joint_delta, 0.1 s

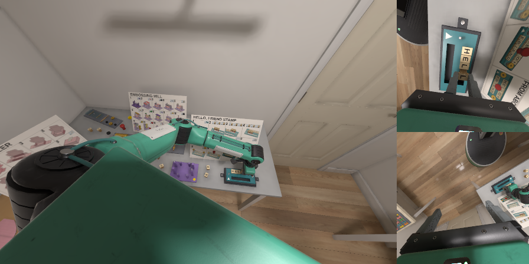R joints 49 77 -25 126 -82 115 -134, 406 -412 494, 0 0 -100, 0 100 0, 110. L joints 55 8 -92 77 56 -76 5, 519 -54 59, 1 0 -100, 93 36 1, 23. Torso joints 838. Base. Head 29 52. Camera 122 33 822, 54 30 -78, 48 -88 0

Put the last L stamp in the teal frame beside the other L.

L499500500500499499505477 B500500500
